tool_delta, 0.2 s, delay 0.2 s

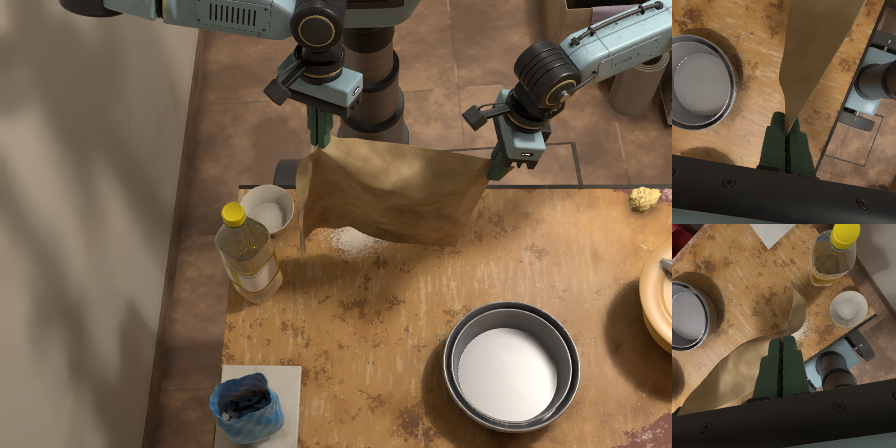R -97 1086 700, -7 96 -28, -89 7 46, 2. L 165 1180 688, -26 95 -15, -8 13 99, 2. Camera 1468, -6 89 45, 100 7 0

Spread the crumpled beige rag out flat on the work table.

R469530526502479452498 L501525439491461512498
